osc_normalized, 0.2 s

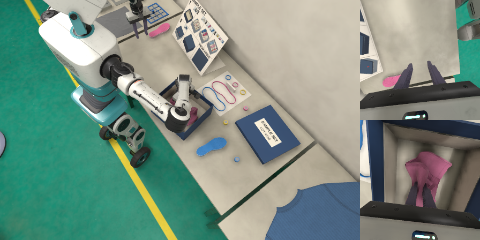R 275 -401 41, 0 0 -100, -100 5 0, 16. L 442 83 172, 0 0 -100, -94 35 0, 51. Base. Camera -246 -801 1214, 34 27 -90, 65 -76 1

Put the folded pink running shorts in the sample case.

[-0.003, 0.000, -0.009, 0.000, 0.000, 0.000, 0.85, 0.000, 0.000, 0.000, 0.000, 0.000, 0.000, 0.21, 0.000, 0.000, 0.000]
